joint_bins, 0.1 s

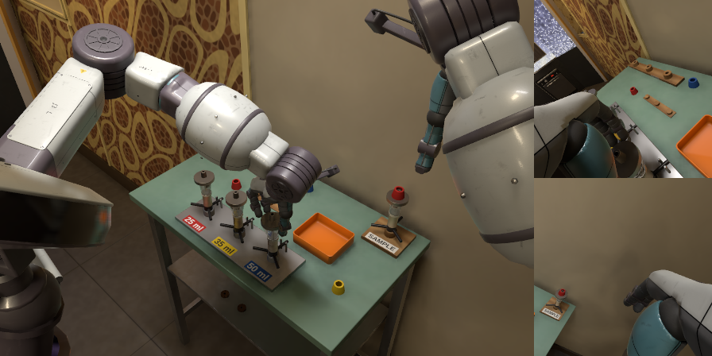R joints 114 36 -47 107 67 -116 55, 678 -143 545, 0 0 -100, 100 0 0, 119, tips 21 -13 152, 30 130 154, 6 130 155. L joints 129 39 -117 115 79 -103 156, 639 215 155, 1 -1 -100, -13 -99 0, 64, tips 21 -16 153, 33 -100 155, 9 -100 155. Torso joints 480. Base. Camera 120 -386 934, 50 59 -63, 75 -66 -2

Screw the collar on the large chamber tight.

128 128 128 128 128 128 128 255 128 128 128 128 128 128 128 128 128 128 128 128 128 128 128 128 126 128 126 128 128 130 128 128 130 128 128 128 128 128
